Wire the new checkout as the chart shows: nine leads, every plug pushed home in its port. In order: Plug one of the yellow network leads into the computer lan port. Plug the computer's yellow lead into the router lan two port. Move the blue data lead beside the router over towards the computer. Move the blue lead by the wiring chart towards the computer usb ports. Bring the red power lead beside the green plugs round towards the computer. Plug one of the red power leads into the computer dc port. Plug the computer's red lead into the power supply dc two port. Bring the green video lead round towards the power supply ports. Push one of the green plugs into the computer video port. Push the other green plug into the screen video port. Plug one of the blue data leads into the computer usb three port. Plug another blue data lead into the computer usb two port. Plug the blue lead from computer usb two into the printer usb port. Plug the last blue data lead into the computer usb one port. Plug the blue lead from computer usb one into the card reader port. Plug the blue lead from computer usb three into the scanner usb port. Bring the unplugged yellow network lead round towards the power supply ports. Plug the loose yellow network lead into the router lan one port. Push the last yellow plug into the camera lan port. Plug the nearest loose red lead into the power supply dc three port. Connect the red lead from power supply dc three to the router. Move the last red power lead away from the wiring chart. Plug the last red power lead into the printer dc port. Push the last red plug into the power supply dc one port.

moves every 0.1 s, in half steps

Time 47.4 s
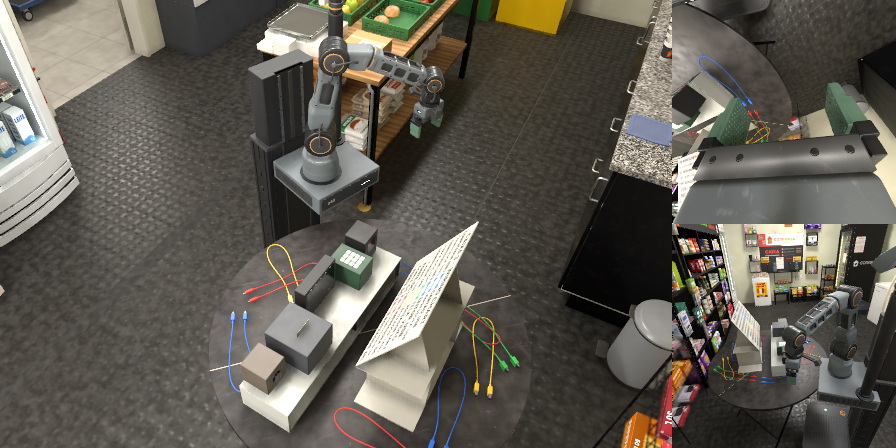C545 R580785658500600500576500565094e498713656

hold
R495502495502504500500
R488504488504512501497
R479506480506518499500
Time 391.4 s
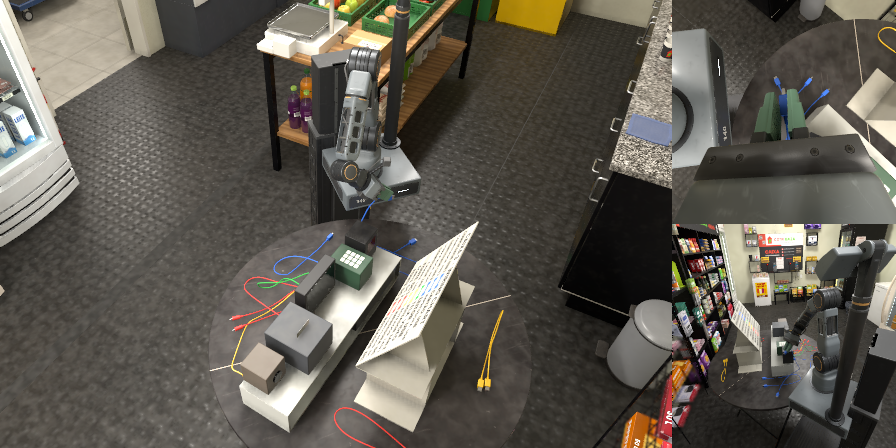C545 R544805595575563517534484407012e522714645

R443522511489484492500
R446528506485488493500
R449534502483494495500
R451538500480502497500
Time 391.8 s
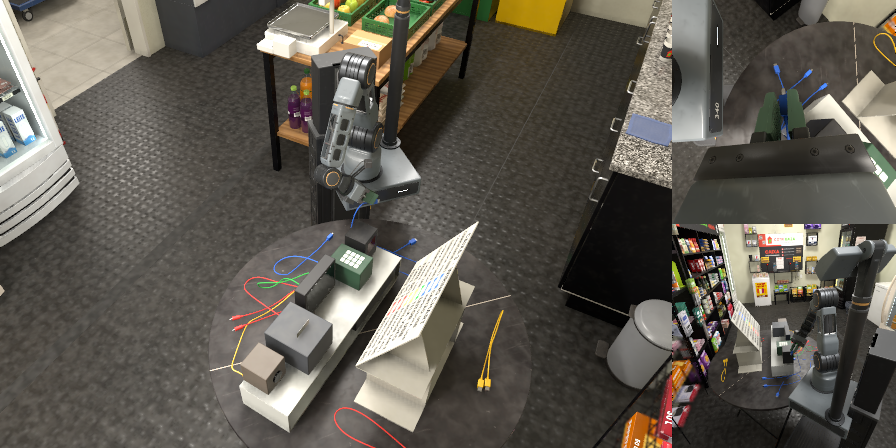C545 R532812596578561514539471413012e517715639

R454538497478506498500
R454540495476508498500
R454542495476510498500
R455542493476512498500
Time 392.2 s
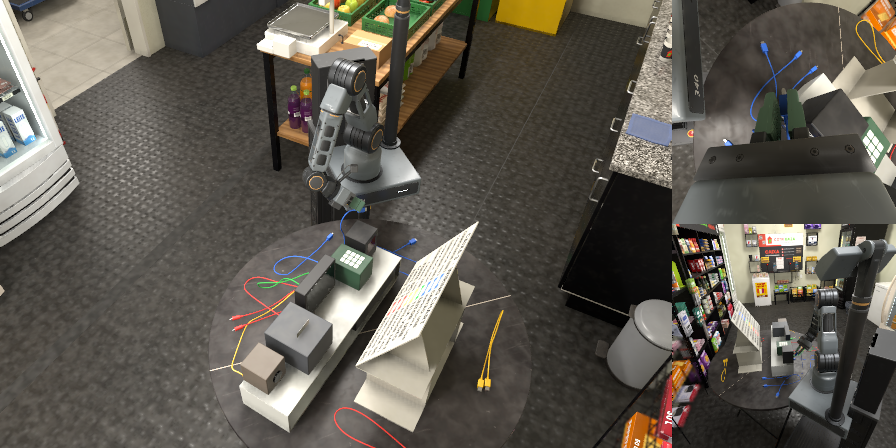C545 R522821595579561497532454417012e509718634

R457542493474512498500
R455542493474512498500
R455540491474512498500
R455540489474512498500
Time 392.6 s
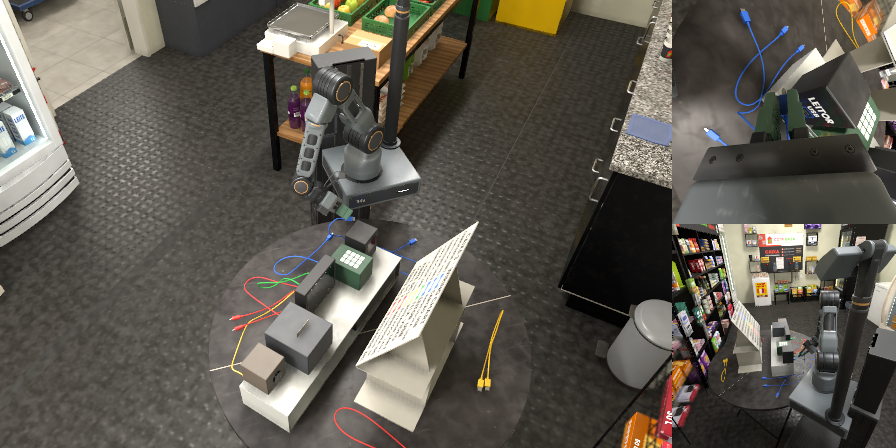C545 R512830593580556478523437426012e498724630

R457542489474512498500
R461542490474514498500
R468542487474514498500
R474542484474516498500
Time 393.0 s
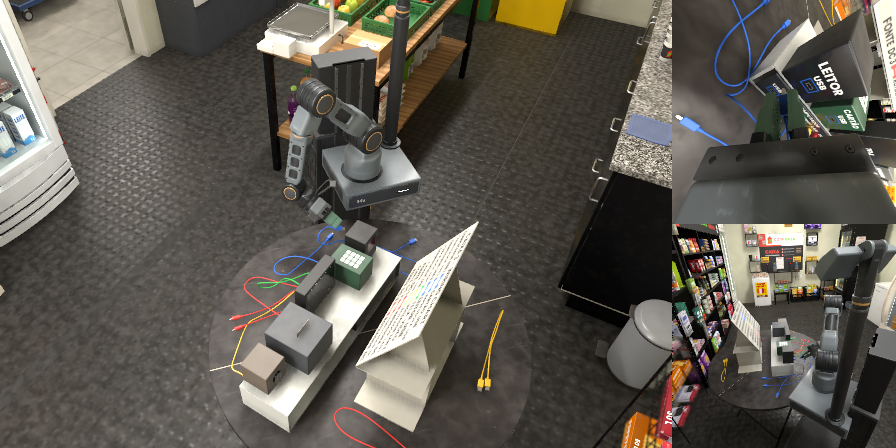C545 R503839590578548459515423438012e485732626

R481540481474516498500
R489536478474518498500
R496534477474518498500
R498534477476518498500
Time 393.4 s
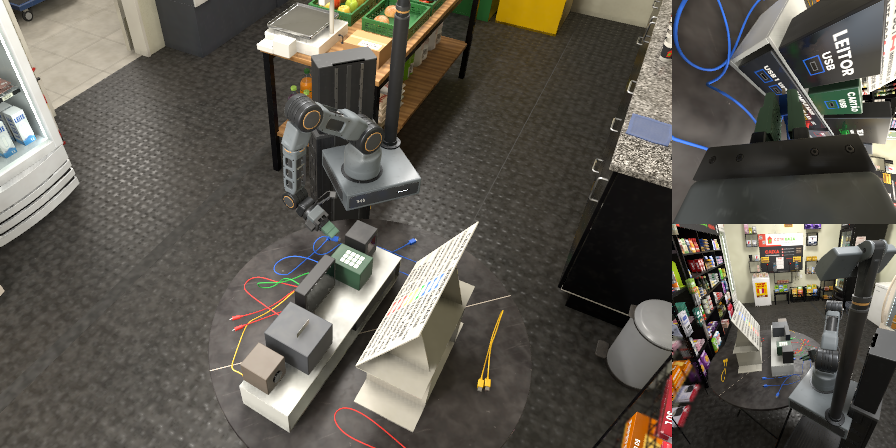C545 R501847585571536440506412453012e475744622

R498534477476518498500
R498536475474518498500
R500536476474518498500
R502532476476518498500
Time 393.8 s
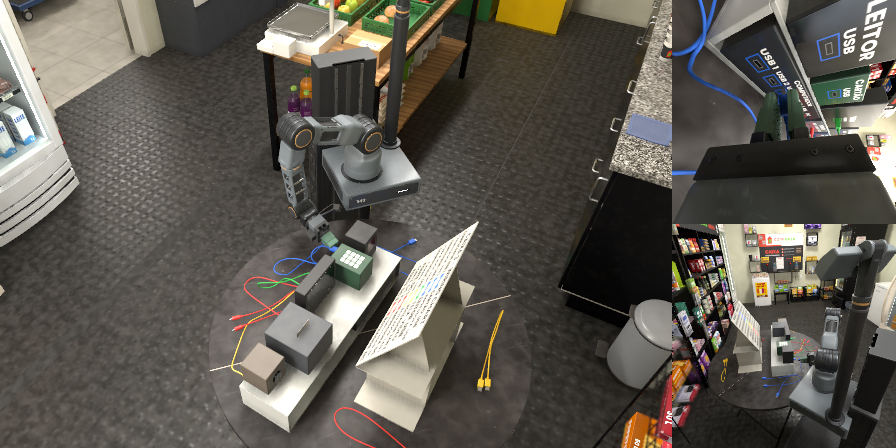C545 R501855580563522425499404471012e468758617

R504530478476518500500
R511528482477516504500
R519524483481516507500
R519520485485514506500
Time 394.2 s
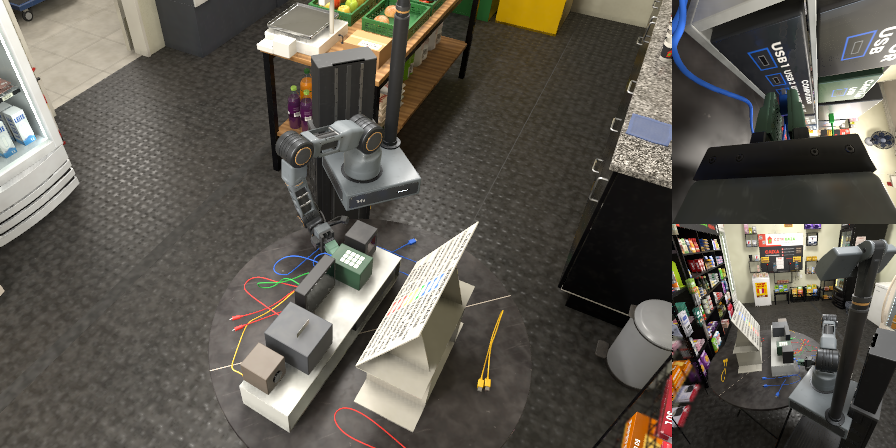C545 R504861576552511415500401487012e468771610

R516516490487510506500
R511512494489508504500
R509510495493506503500
hold
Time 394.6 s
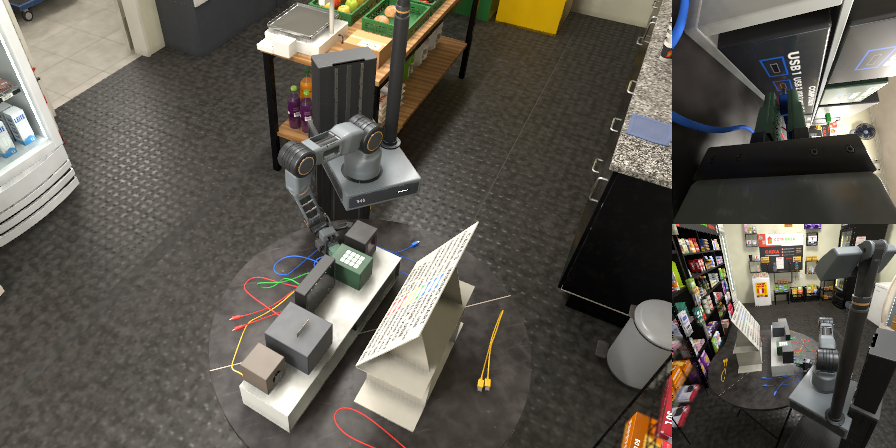C545 R506864574547507412503400494012e469778606

hold
R500500500
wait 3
R502500498498504500500
R503500496498506502500
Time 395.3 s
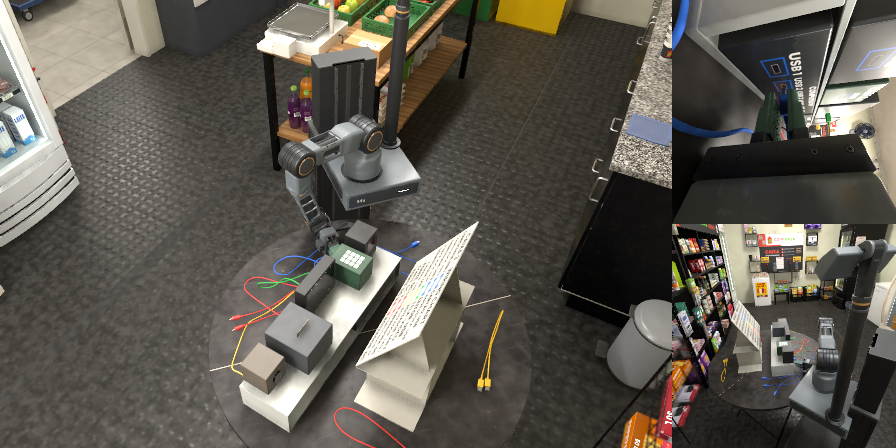C545 R506864574546506412503400494012e470778605

R505500497498506502500
R505500497498506500500
R505502495
R505502495
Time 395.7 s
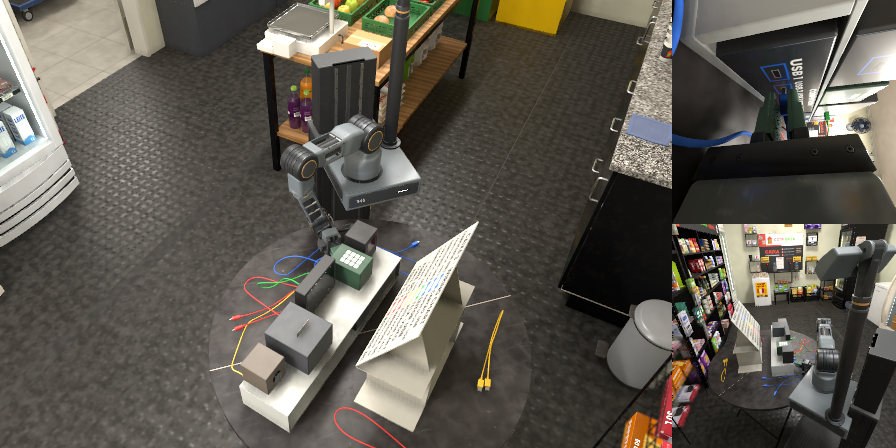C545 R507864573543505410503400496012e472779603

R505502497
R507500497500500500500
R507500495
R507500495498498500500
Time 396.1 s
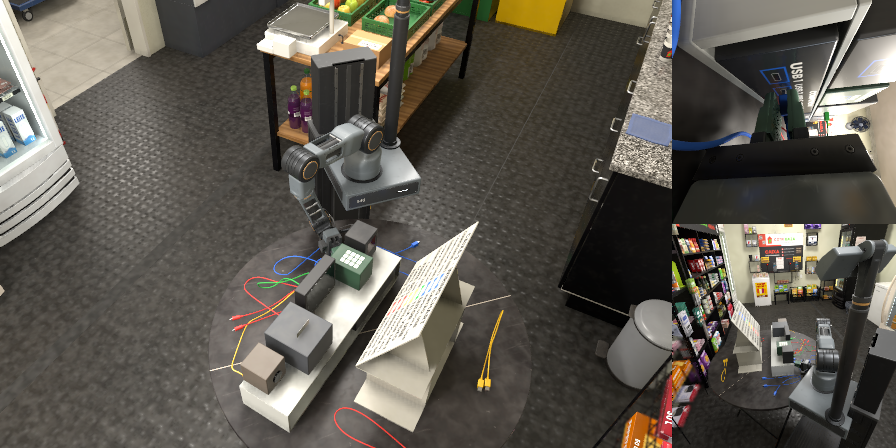C545 R508864573542505409503400496012e472780603

R509500493
R509500493
R511500494
R513500492
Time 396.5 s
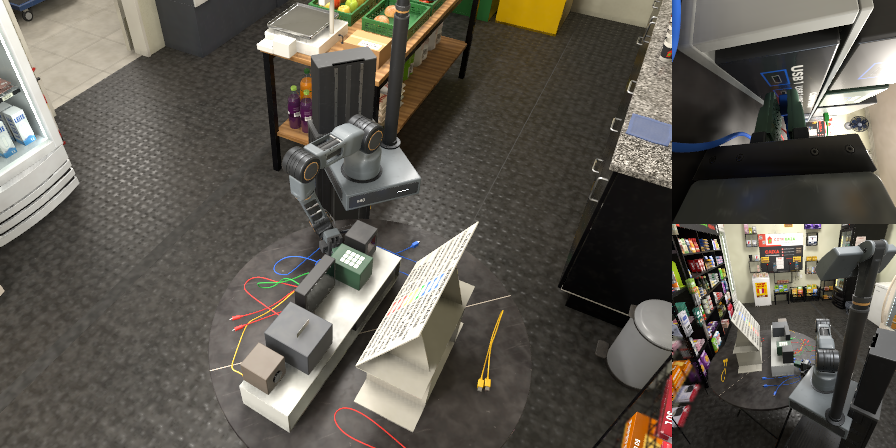C545 R508864572542504409503400497012e473780602

R514500490
R511500492
hold
hold
hold
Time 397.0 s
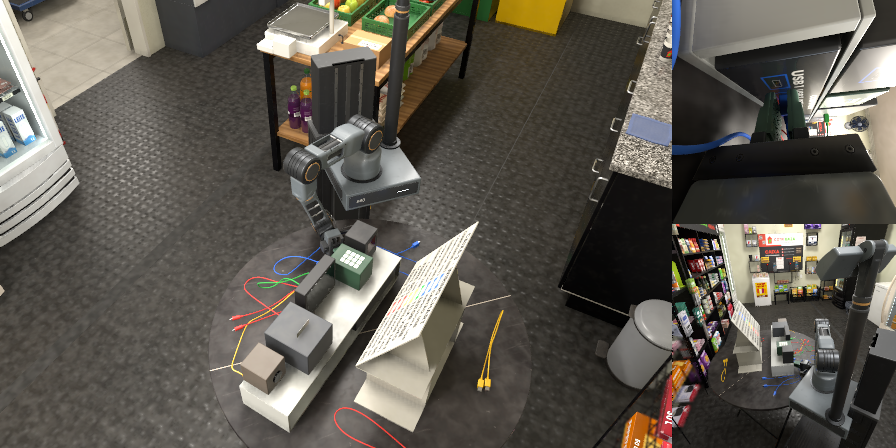C545 R509864572542504409503400497012e474780601

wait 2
R507500493
R505500495
R503500496
R503500496
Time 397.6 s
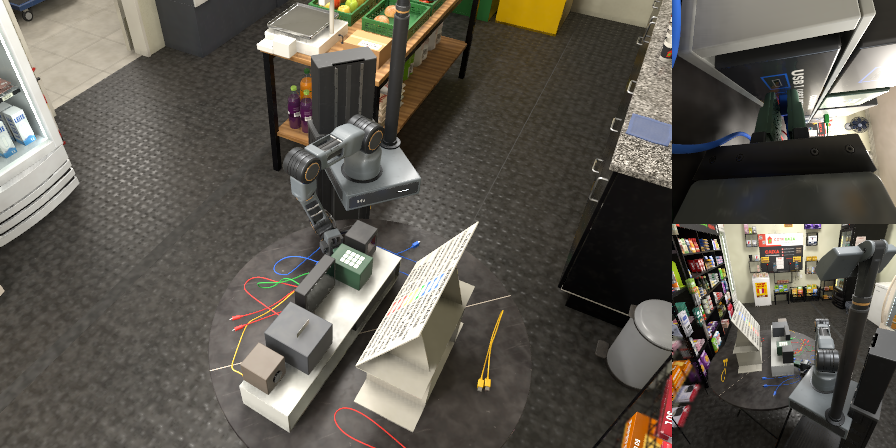C545 R509864572543504410503400497012e474780601

R500500498
R500500500
R498500500
R498500502500500500500
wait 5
R498500502500500502515
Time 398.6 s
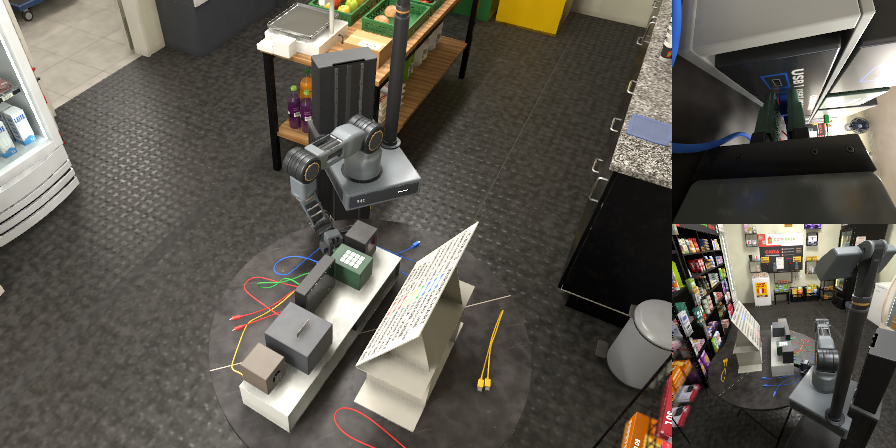C545 R509864572543504410503400497012e473780602

R498500500498500502510
hold
hold
hold
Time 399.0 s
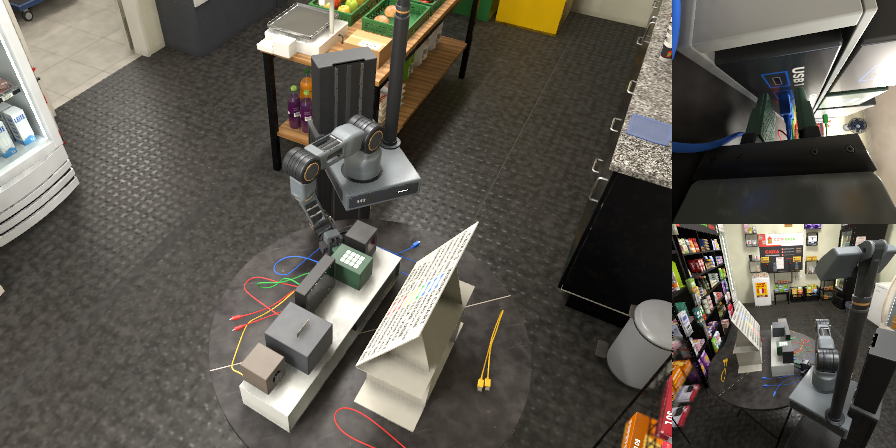C545 R509864572543503410503400498027e473781602

hold
hold
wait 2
R500500514
R502498527
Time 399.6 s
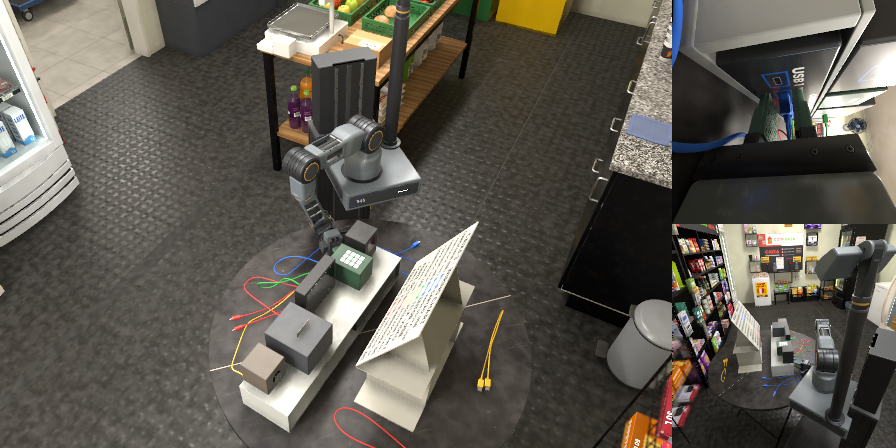C545 R509864573543503410503400498022e472781602

R500494535506500499500
R499494534515498496500
R496492526521494495500
R494492513527492494504
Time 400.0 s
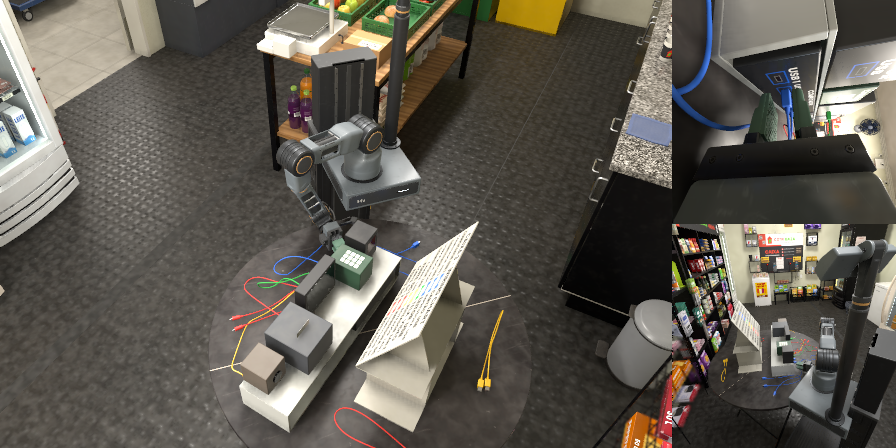C545 R508863580545511411501401488022e468776608

R492492509532494493500
R492494509532494493500
R492494509532492493500
R492492509532492493500
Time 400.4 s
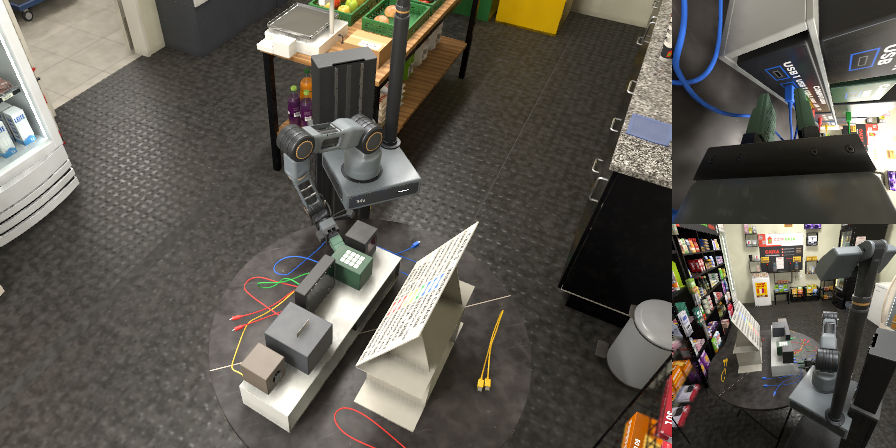C545 R507861582551529419497406465026e469764612

R492492511532494493500
R492492511530494493500
R492492511530492493503
R494492511532492493500
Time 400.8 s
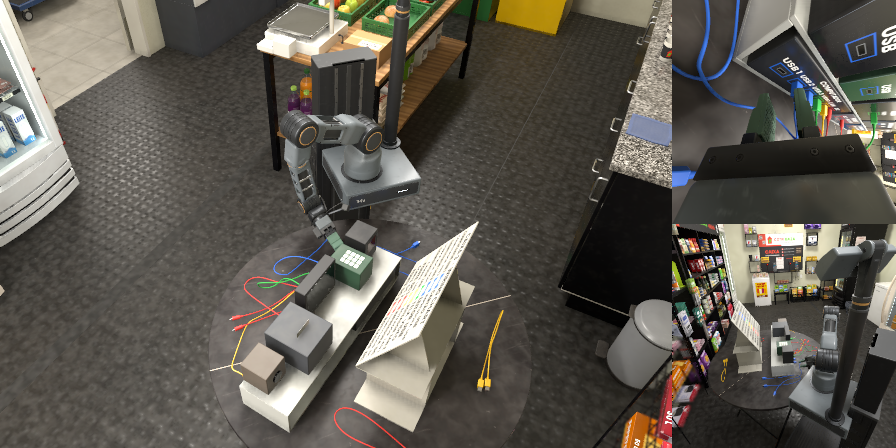C545 R505860585557544430494418444026e472753616

R492490509532492493500
R492490509530492493500
R496488512529492495503
R500484514529490495497
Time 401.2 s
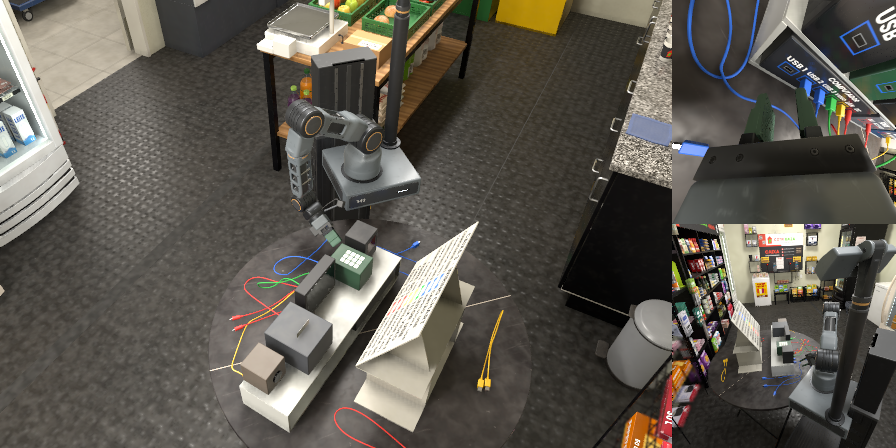C545 R504857587563555445494434425029e477745618

R508478515529484497500
R516470515527480498500
R528460515522478502500
R534456518518474503500
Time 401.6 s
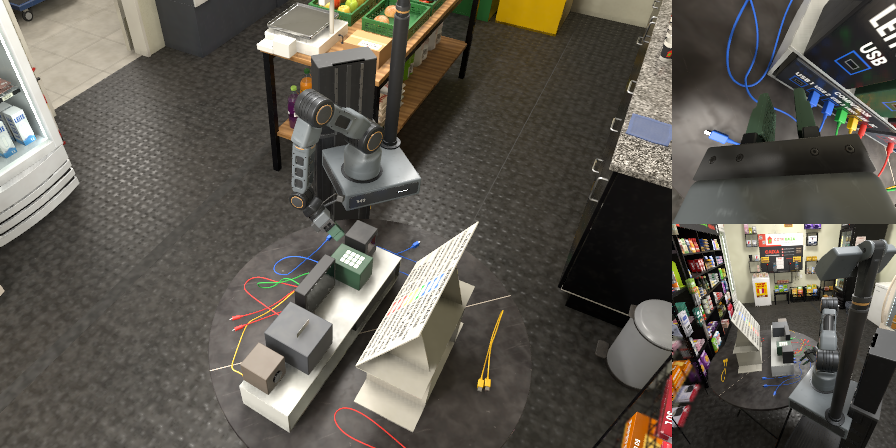C545 R507851590570563467504450414026e485736620

R536454518516472503500
R540454519514470502500
R542452517514470502500
R540452517514470502500
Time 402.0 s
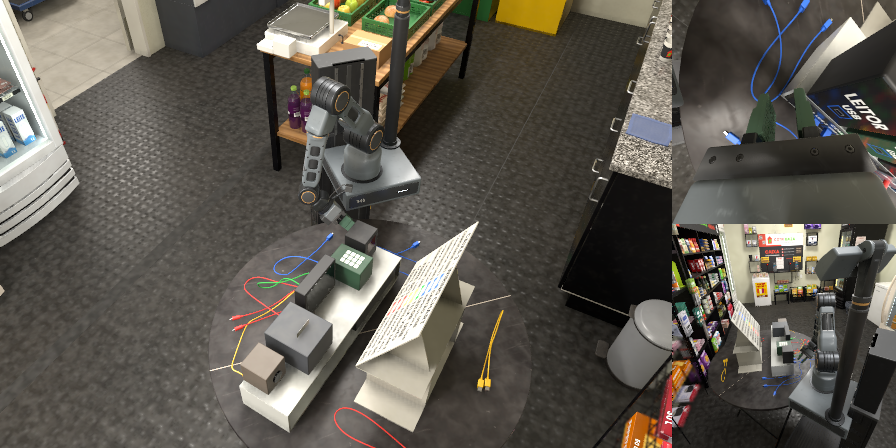C545 R516840594573568490525460412026e498727623

R538452516514470502500
R538452518512470502500
R538452518512470504500
R540454517514472504500
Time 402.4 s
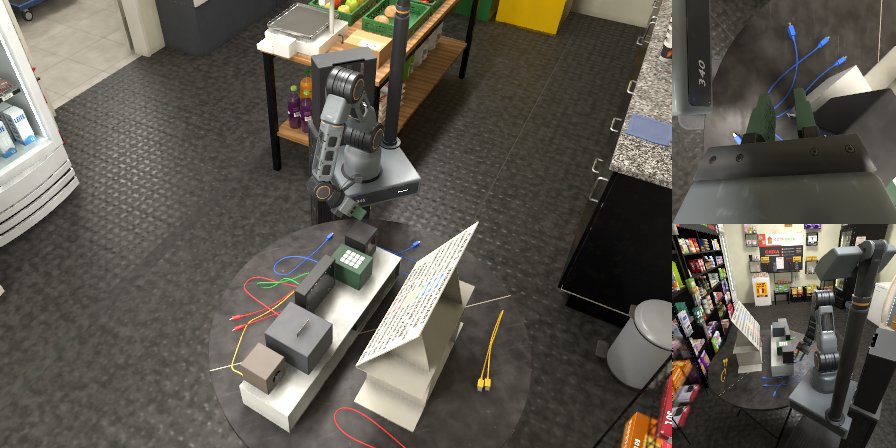C545 R524829598570570514546470417026e509721628

R550462516517474507500
R560474518519478509500
R566496515518488515500
R569518511517498519500
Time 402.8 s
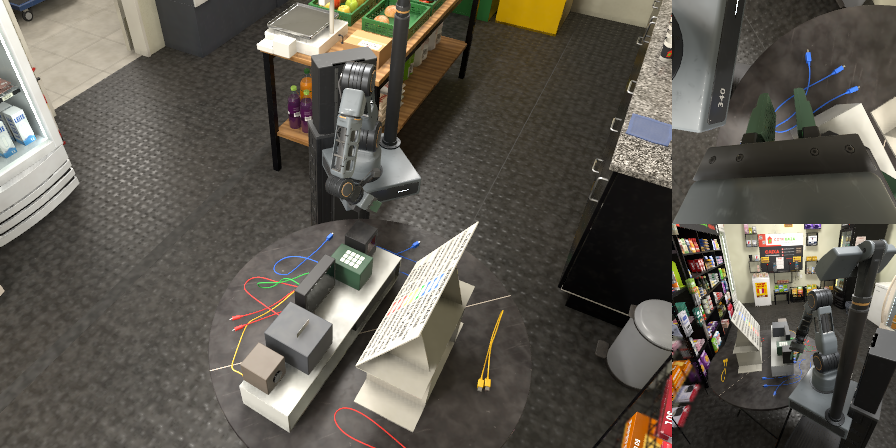C545 R537824602561572534561486422026e519718631

R568532507517506521500
R566540505515510521500
R566544505513512520500
R566546505513514520500
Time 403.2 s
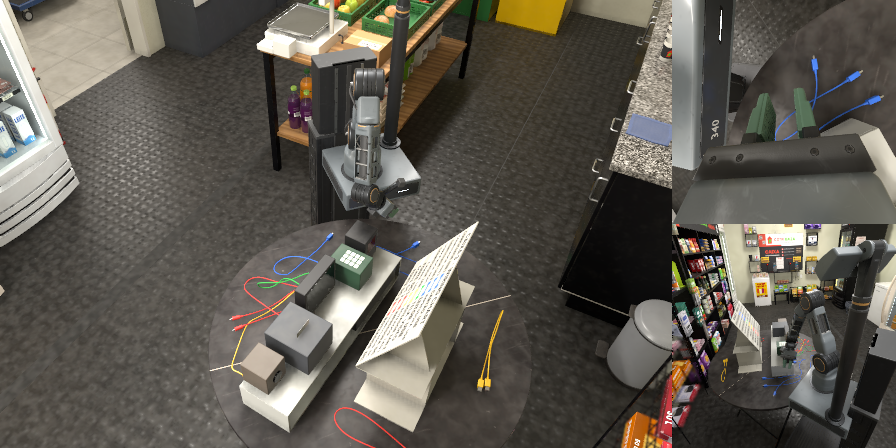C545 R552832603550577540557505418026e526720625

R566548505511512520500
R564550504509512518500
R559554501505510509500
R553560498
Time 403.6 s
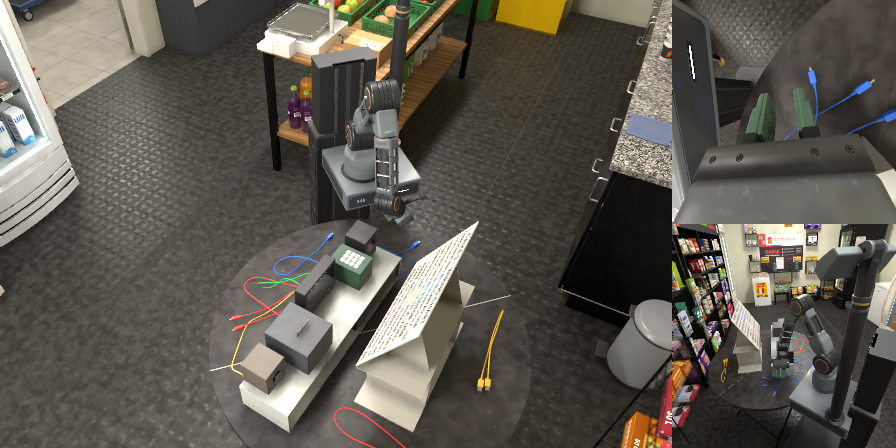C545 R567843604544579542549518415026e537726616

R541564495495502491500
R532566493491500482504
R521558493487498480500
R515550494489498482500
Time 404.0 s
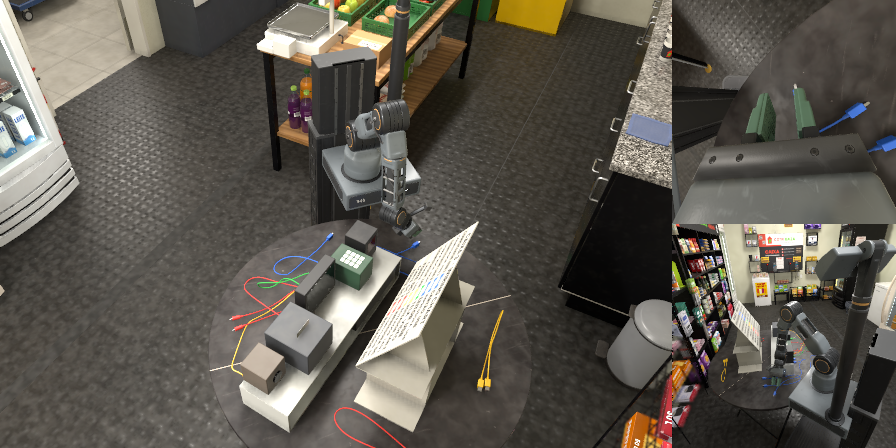C545 R574857603551577539552508415026e543736605

R511540496490498486500
R509528495492500489497
R505514497
hold
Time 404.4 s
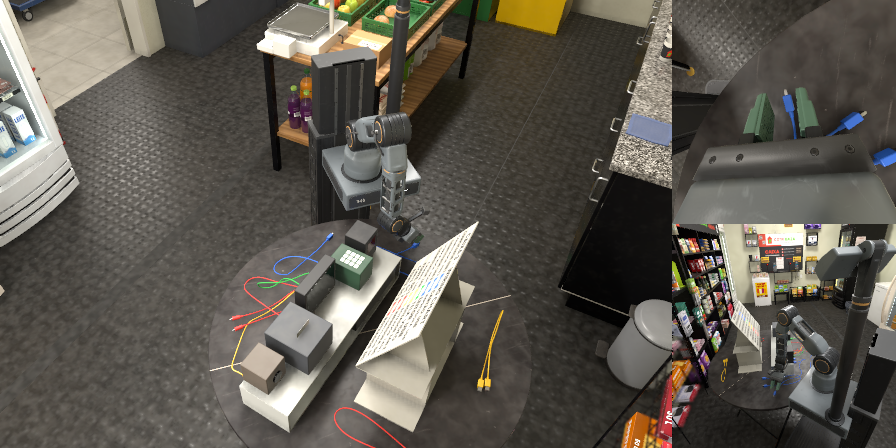C545 R577863602557574535553500415030e544743600

R500500500500500500500
hold
hold
hold
hold
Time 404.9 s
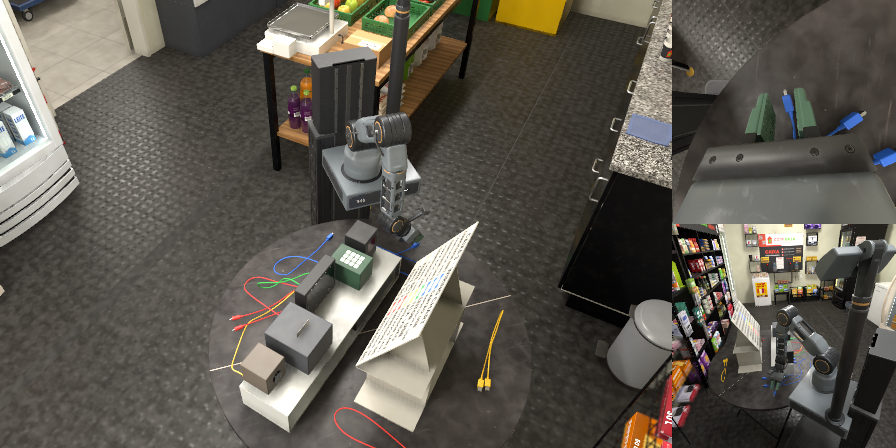C545 R577863602557574535553500415027e544743600

R502508500500498500500
R504518501500496500496
R504522501
R504522501500498500495
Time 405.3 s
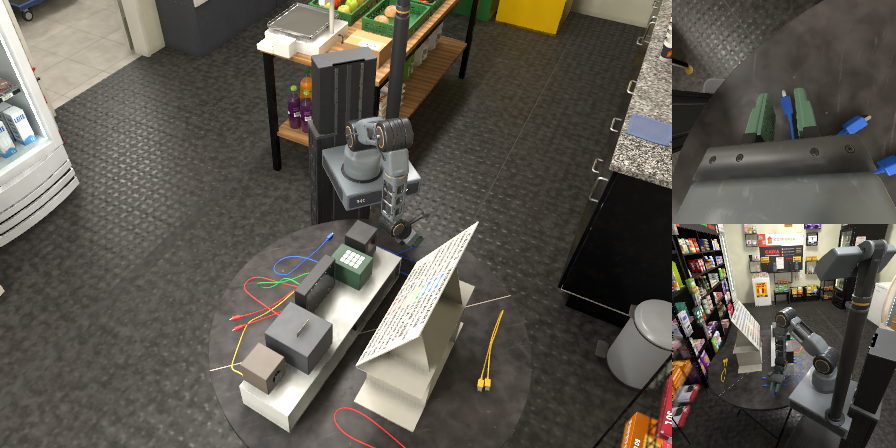C545 R577867602556574536554500416027e545746598

R502522502502498500505
R502520500500498500500
R502518500
R500514500500500500500
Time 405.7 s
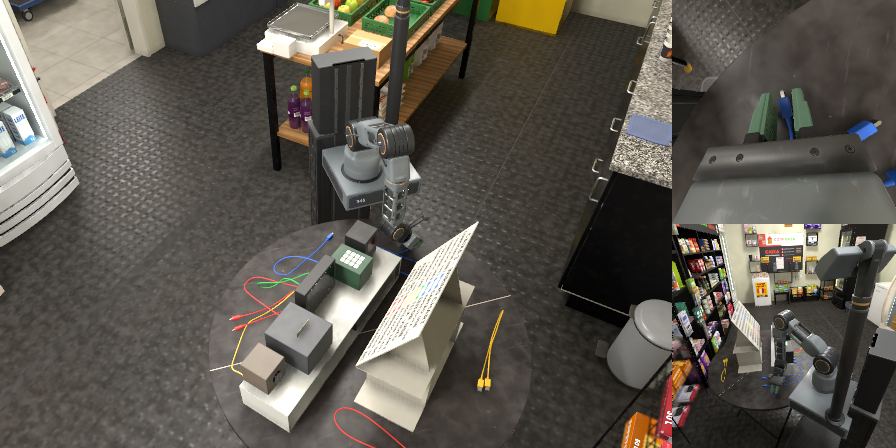C545 R578871603556574537555500417022e546750595

R498512500
R498510498
R500506498500500500503
hold
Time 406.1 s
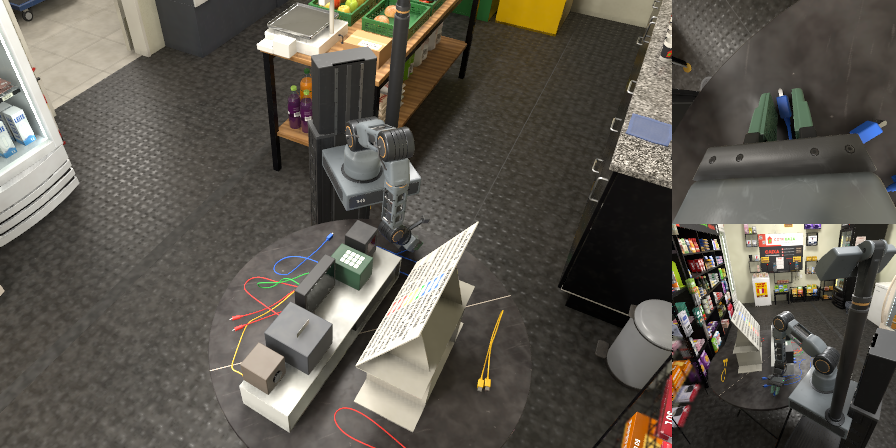C545 R578873602556574537555500417022e546752594

hold
hold
R500498500500500500495
hold
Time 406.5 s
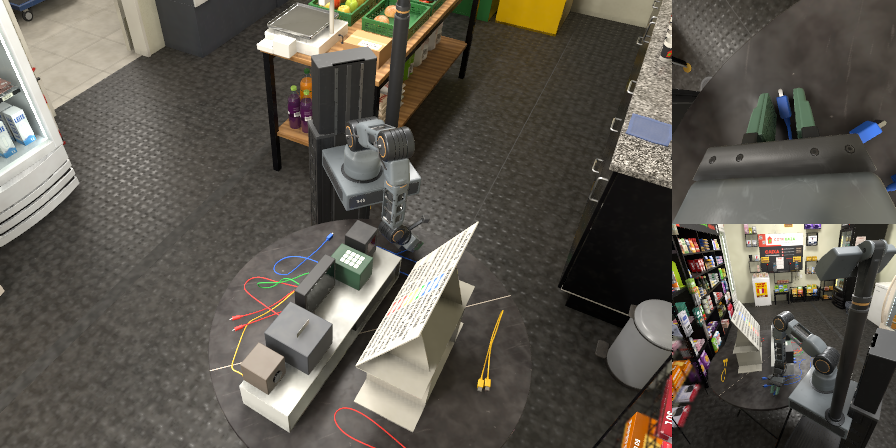C545 R578873602556574537555500417025e546752594

hold
R500500500500500500505
hold
R500500500500500500497
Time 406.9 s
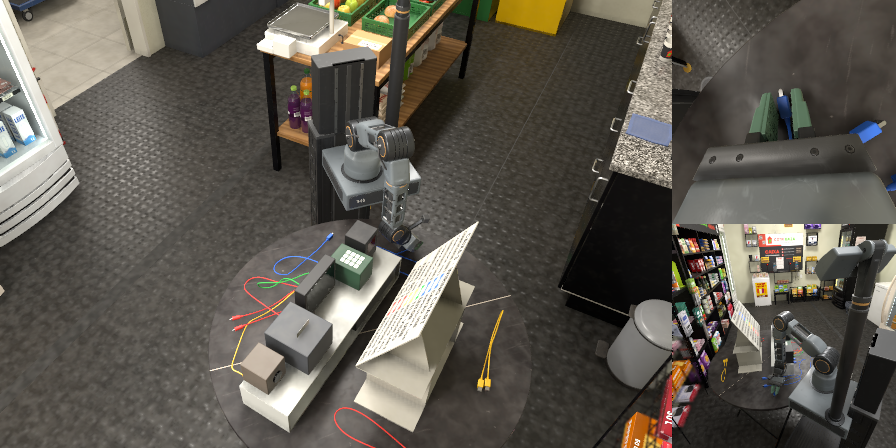C545 R578873602556574537555500417017e546752594

hold
hold
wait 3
R500500500500504500500
R500500500500508498500
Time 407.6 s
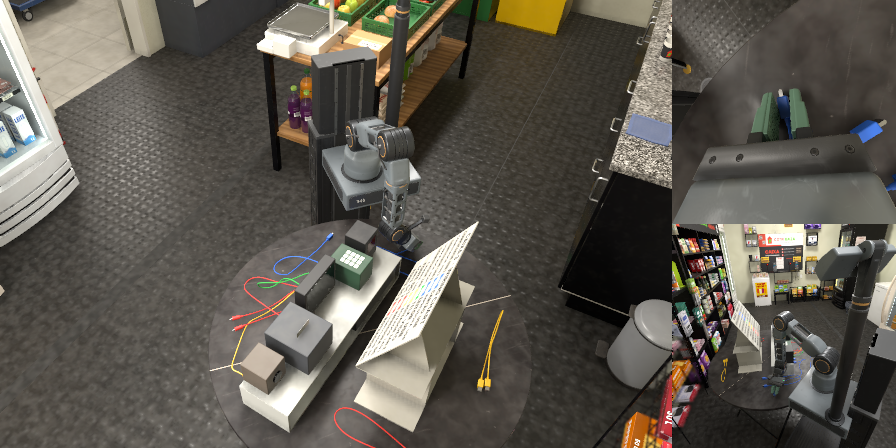C545 R578873602557574536553500416017e546752594

R502500500503512496500
R502500502503514494500
R502500502503514494500
R502500502503516496500
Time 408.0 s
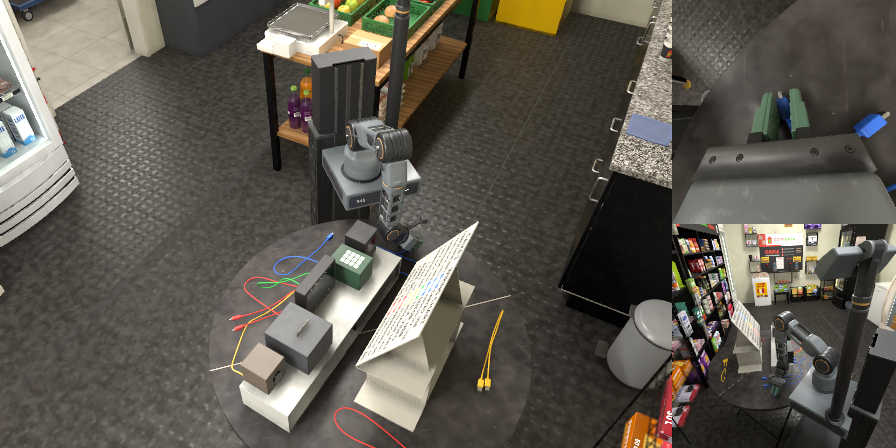C545 R578873603563571531544500410017e545753593

R502498502503516494500
R502498502501516494500
R502500500503516494500
R502500500503516494500
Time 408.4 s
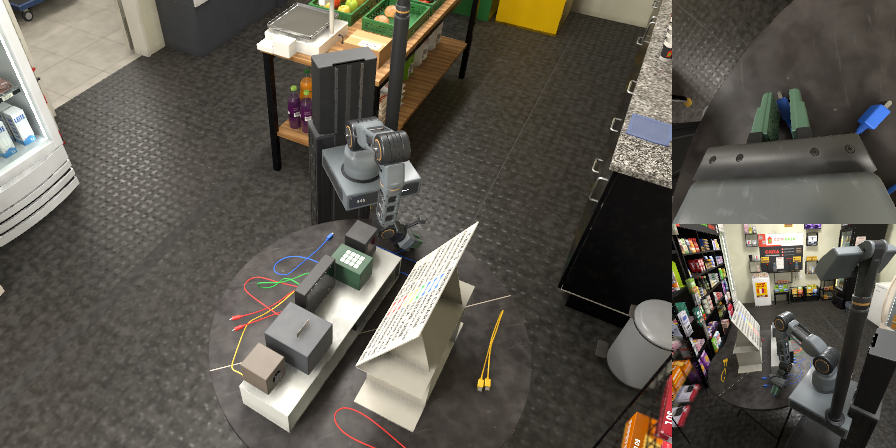C545 R579873603570568524533500405017e544754592

R502500500501514492500
R502500500501514492500
R502498500504514490500
R502498500504512490500
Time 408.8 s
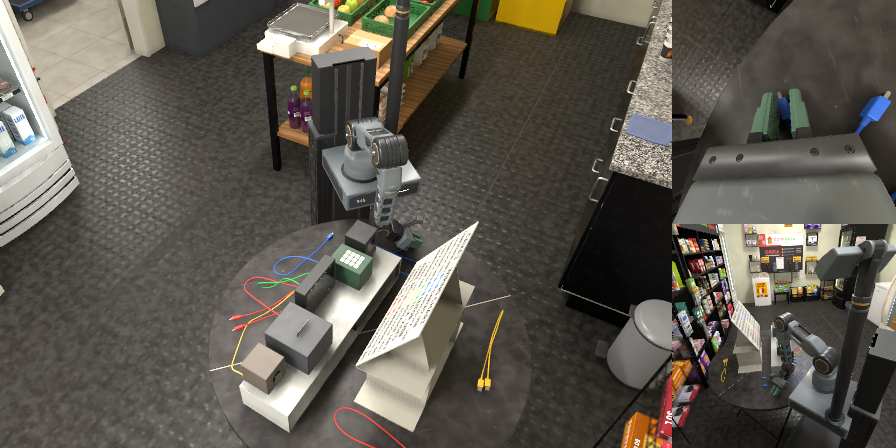C545 R579873603576562518522500403017e542756591

R500498500502512488500
R502500500502512488500
R502500500502512490500
R502498500502512490500
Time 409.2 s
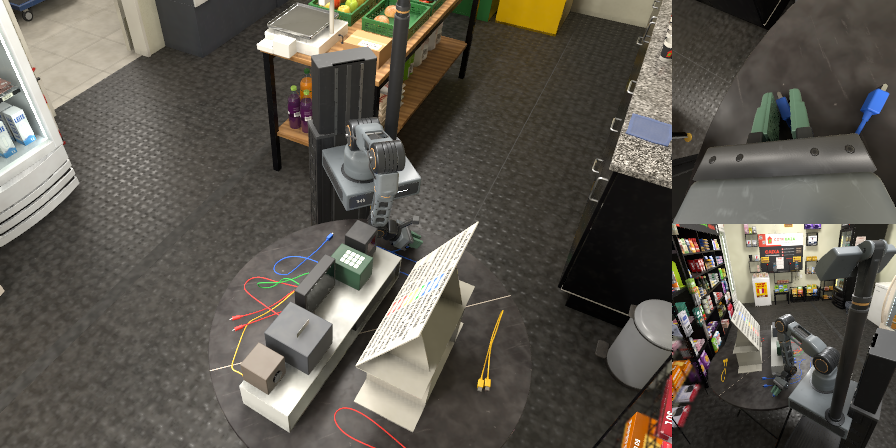C545 R579872603582556511513500401017e540760588

R500498500502510490500
R500500498501508492500
R500500500501508494500
R500500500501506494500
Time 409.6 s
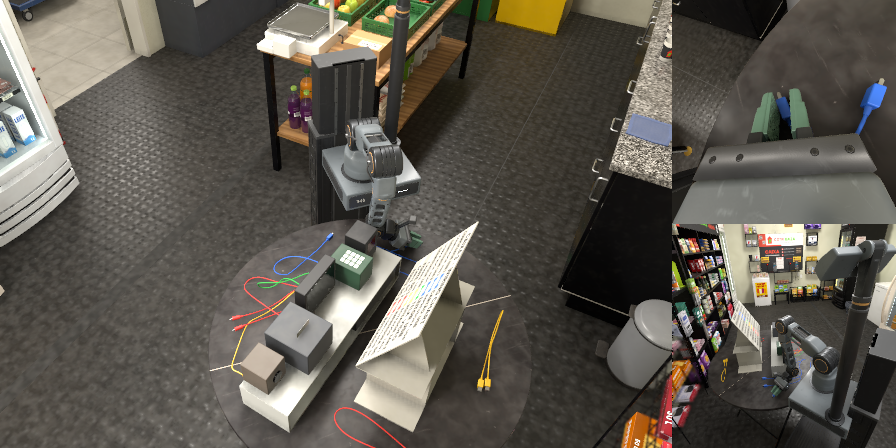C545 R579872603586551506507500400017e539763587

R500500500
hold
hold
hold
hold
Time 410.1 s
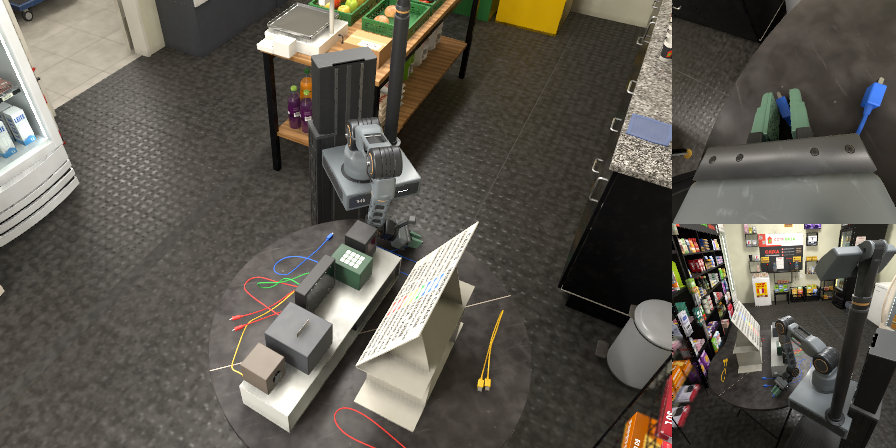C545 R579872603587550505506500400017e539764587

R498500500500496500500
R498500502500492500500
R496498499500490500500
R496500499500490500500
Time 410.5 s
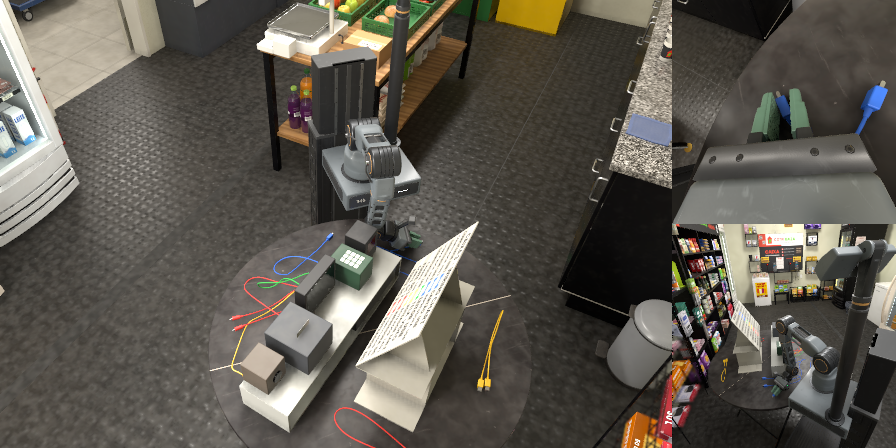C545 R579872603586550511512500401017e538763587

R498500500500490500500
R500500502500492500500
R500498502
hold
